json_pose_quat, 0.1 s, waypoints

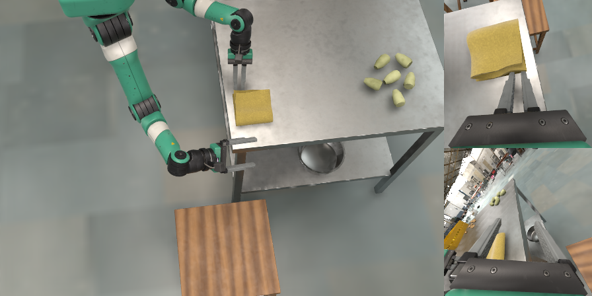R 366 -486 915, 93 17 -33, -12 -70 -71, 74. L 365 -210 850, -6 -47 -88, -99 12 0, 13. Base. Camera 196 -1057 2316, 5 39 -92, 99 -12 1
{"right": {"position": [0.366, -0.486, 0.915], "rotation": [0.284, -0.771, 0.266, -0.503], "gripper": 0.074}, "left": {"position": [0.365, -0.210, 0.850], "rotation": [0.182, 0.642, -0.727, 0.162], "gripper": 0.013}, "base": [0.000, 0.000, 0.000]}

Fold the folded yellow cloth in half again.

{"right": {"position": [0.366, -0.486, 0.916], "rotation": [0.283, -0.772, 0.264, -0.503]}, "left": {"position": [0.366, -0.219, 0.863], "rotation": [0.232, 0.642, -0.700, 0.209]}}
